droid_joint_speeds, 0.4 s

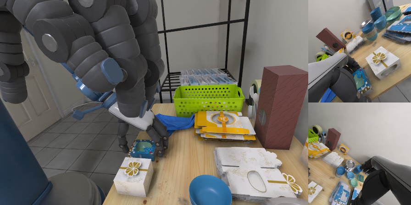R joints 38 34 -24 116 32 -100 33, 738 -259 1106, 0 0 -100, 100 0 0, 136, tips 21 -15 175, 30 148 177, 6 149 178, -18 150 173, -40 147 146. L joints 23 15 -50 98 -3 -79 51, 680 10 774, 0 4 -100, -100 0 0, 109, tips 21 -2 177, 30 -132 178, 6 -133 178, -18 -133 173, -40 -135 152. Torso joints 488. Camera 863 -388 1145, -26 88 -41, 97 22 -13

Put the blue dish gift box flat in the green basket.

[0.00, 0.00, 0.00, 0.00, 0.00, 0.00, 0.00, 0.00, 0.000, 0.000, 0.000, 0.000, 0.000, 0.000, 0.000, 0.000, 0.000, 0.000, 0.000, 0.000, 0.000, 0.000, 0.000, 0.00, 0.00, 0.00, 0.00, 0.00, 0.00, 0.00, 0.28, 0.000, -0.017, 0.000, 0.001, 0.014, -0.001, 0.000, 0.017, 0.000, 0.000, 0.015, 0.000, 0.000, 0.006, 0.002, 0.000]
